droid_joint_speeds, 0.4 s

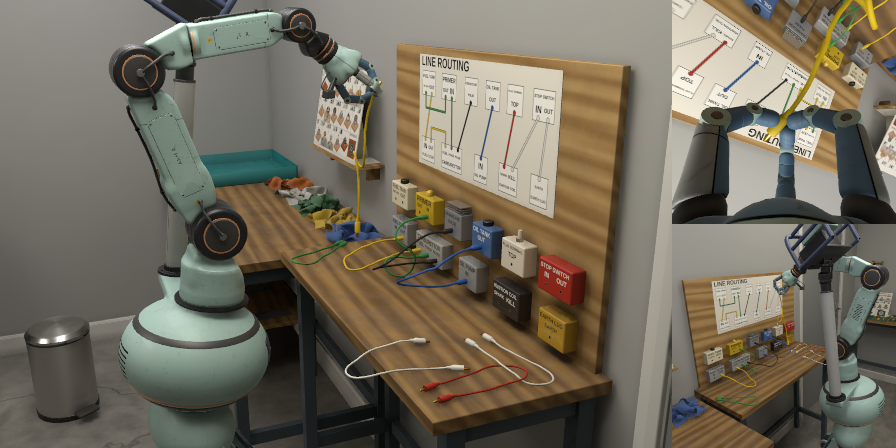R joints -2 -34 110 1 47 -92, 372 15 513, 76 4 -64, -6 100 0, 8, tips 0 -14 131, 9 7 132, -7 8 130. Torso joints 280. Base. Camera -288 -1510 714, 33 90 -29, 94 -35 -2

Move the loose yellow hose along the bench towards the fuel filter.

[0.14, -0.18, 0.37, 0.76, -0.80, -0.80, 1.00, 0.000, 0.000, 0.000, 0.000, 0.000, 0.000, 0.000, 0.000, 0.000, 0.000, 0.000, 0.000, 0.000]
